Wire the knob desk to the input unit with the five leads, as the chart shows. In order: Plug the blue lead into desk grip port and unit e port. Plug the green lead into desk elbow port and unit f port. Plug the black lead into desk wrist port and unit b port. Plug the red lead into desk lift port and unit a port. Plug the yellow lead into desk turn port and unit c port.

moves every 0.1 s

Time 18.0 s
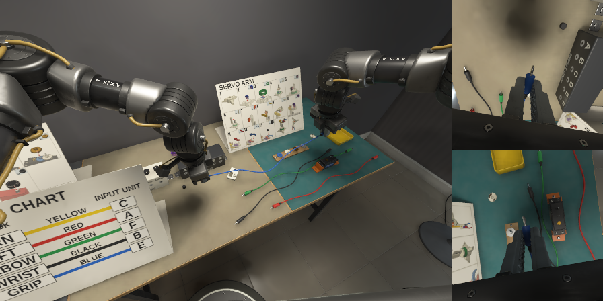C548 R596618383534591524548504413011e608532324 L483624333509599515468489594011e421533322

R483450487503491501500e506455483 L490441503513508499500
R480451486503490501500e504457482 L486443503514509500500
R475451485503488502500e504462481 L481444503514511502500e481448475
R470454486502486502500e500463482 L478448502513512504500e478450471
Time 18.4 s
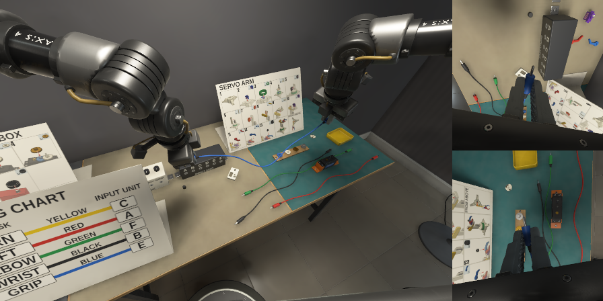C548 R587596376528590534562510422011e611515316 L477598335512593534482468593011e414514315

R463458488502484502500e494464484 L472453502511513506500e472460470
R457462490501483502500e489469487 L467458502509514507500e467473471
R450468493501482503500e487477492 L462465503507515509500e464481472
R445473497501481503500 L459473502506516510500e465486472
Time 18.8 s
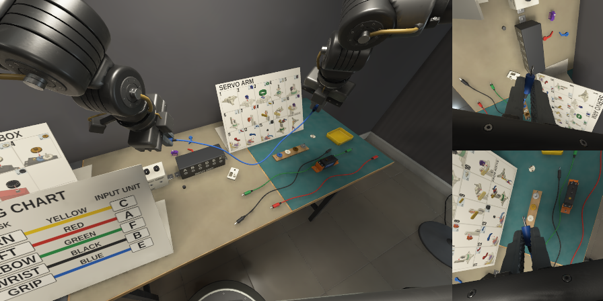C547 R572583373518590540577513437011e607502311 L465583335511590543502457590011e401501303

R443481502502481503500 L459482502505516512500e470485471
R442488507503481503500 L461489502503515513500e475488474
R442495512504481503500 L464496503503514513500e479496481
R442501517505482503500e477510517 L465502504502513512500e480503488
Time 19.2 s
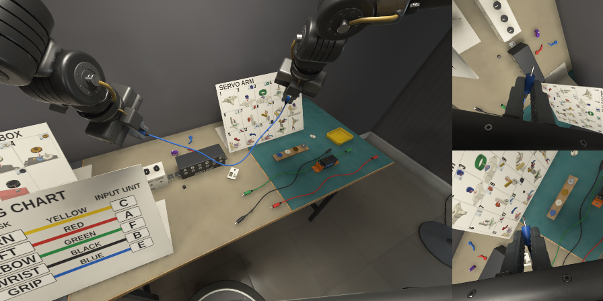C547 R545577376501588547591518464011e598499314 L447577336504589546532455583011e389497293

R443507521505483503500e476515519 L468509504502512512500e484507493
R444511523506484502500 L472513505501511512500e488505496
R446514522506484501500 L475516504501511512500e494502497
R446516519506484500500 L477517504500512511500e494504499
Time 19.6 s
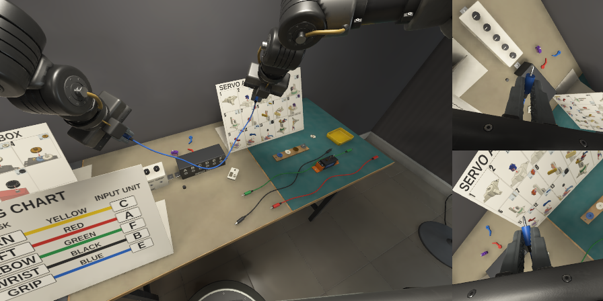C548 R523582384488585552597522487011e586505321 L436583338497588547552461576011e385499290

R446519515504484499500 L480520503498512511500e493510503
R446521509503484497500 L481522504496513510500e494514505
R447523500500484495500 L484522504493513509500e495515507
R450523490497485493500 L487521504491514508500e496514507
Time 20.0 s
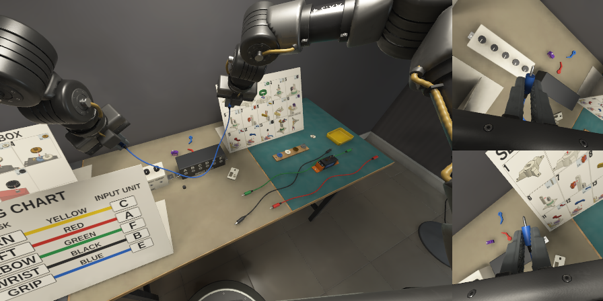C548 R501590386481585550598517509011e570511326 L429592339494591541570474567011e382504291

R453522480494485491500 L491519503489514508500
R457520473492485491500 L493518502488514506500
R461519469490486491500 L496516501487514504500
R465520466489487490500 L498517501487514503500
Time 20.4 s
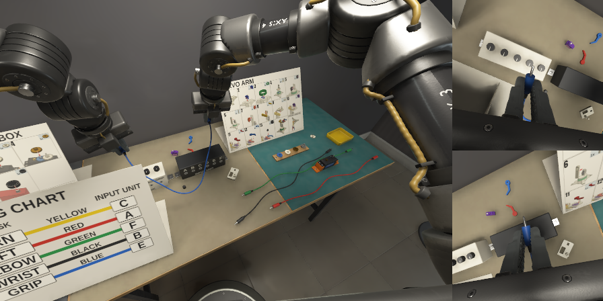C548 R484599375484592535596506528011e551515327 L426599341493596527584491554011e382509295

R469522467490488491500 L499518502488512502500
R474523469490489492500 L499519502489511501500
R482523477492492495500 L499520501492508501500e502516511
R489521486495495497500 L500520500495505501500
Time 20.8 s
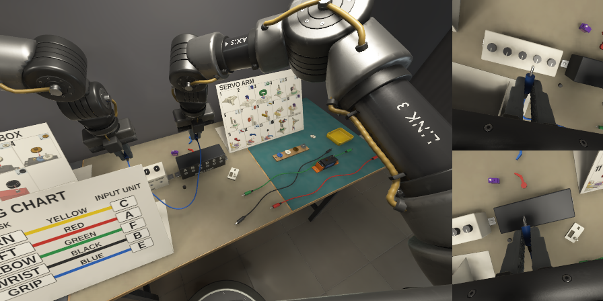C548 R474608363490597522592501540011e537519325 L426607341494599514590499543011e384514300

R495519493 L501518500
R498515497499499500500 L501515500499501500500
R500509499
L500503499
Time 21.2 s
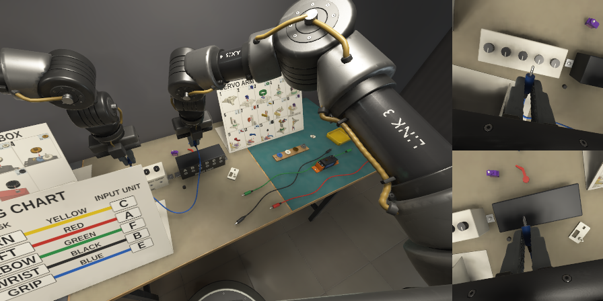C548 R473614362490597520591501541011e534523325 L426612341494599512591500541011e384518302

hold
hold
hold
hold
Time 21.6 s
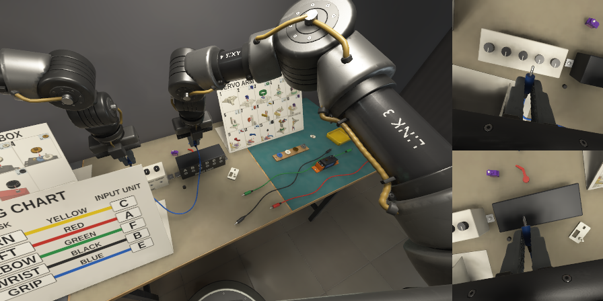C548 R473614362490597520591501541011e534524326 L426612341494599512591500541011e384519302

hold
hold
hold
hold
R512508498502500502500 L511509498498500497500
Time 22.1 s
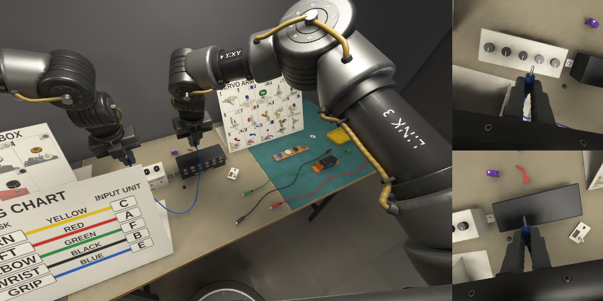C548 R473614362490597520591501541011e535524326 L426612341494599512591500541011e384519302

R523517496505500505500 L523519495495500493500
R531527495506501508500e547511516 L530530493493501491500
R533533496506501509500e547517515 L532536493494501490500
R529540495505501508500e540525513 L528541493495501491500
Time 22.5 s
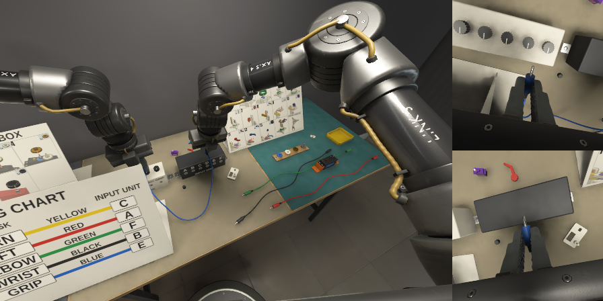C548 R482621361482595527591505541011e551528331 L435621339503600505591495541011e386527307

R522541495504500507500e531528510 L522543494495500493500
R515539496503500505500e520530508 L515540496497500495500
R510534498 L509535497498500496500
R506528499501500501500 L505528498
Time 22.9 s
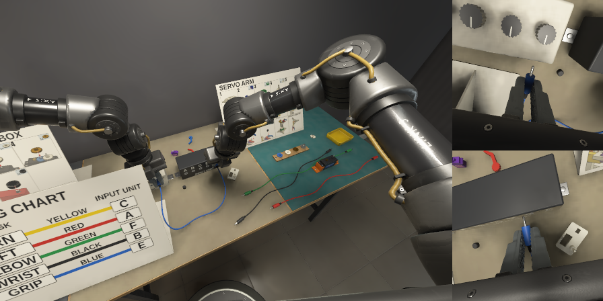C548 R491639359474591532591511541011e560540334 L443640337513599499590489541011e388540311

R504523499501500501500 L503523498
R502517500 L502517499
R501513500 L501513500
R500507500 L500507500
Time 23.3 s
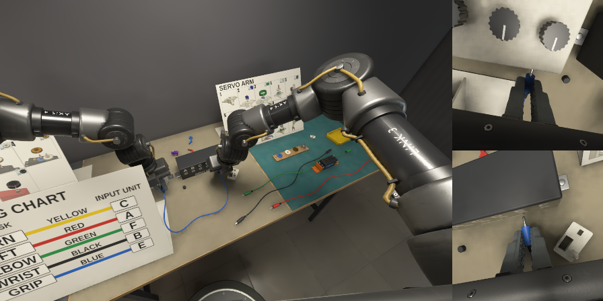C548 R492647360473591533590512541011e561546335 L444647337514599499590488541011e389546313

hold
hold
hold
hold
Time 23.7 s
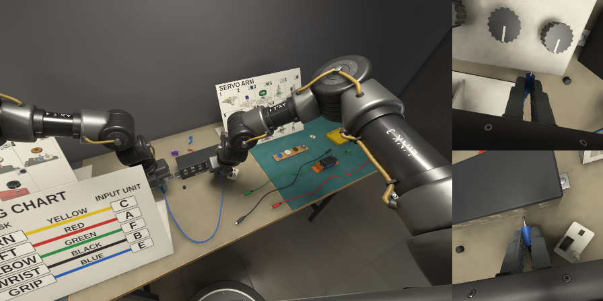C548 R492648359473591533590512541011e561547335 L444648337514599499590488541011e389547313

hold
hold
R499499502 L499500502
R499499503 L498501504
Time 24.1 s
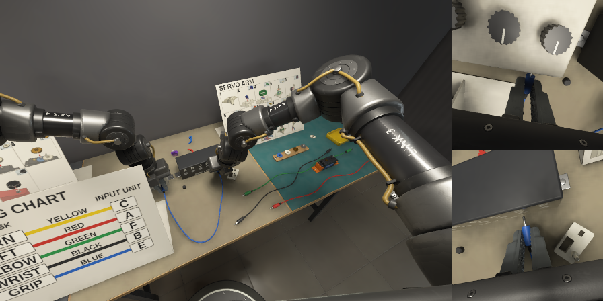C548 R492648360473591533590512541011e560547335 L444648337514599499590488541011e389547313

R498500505 L497501505
R498500505 L497500505
R497500505 L497499505
R497499506 L497499506
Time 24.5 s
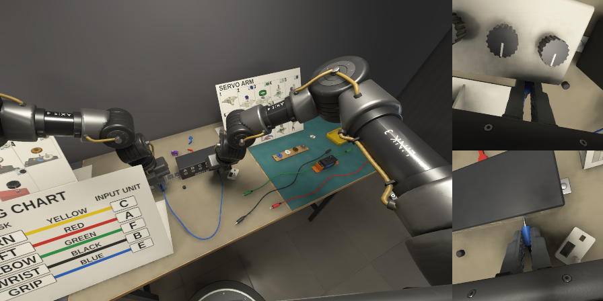C548 R491648362474591532590512541011e559547335 L443649339514599498590488541011e389547313

L497499505501500500500
hold
L498499504
hold
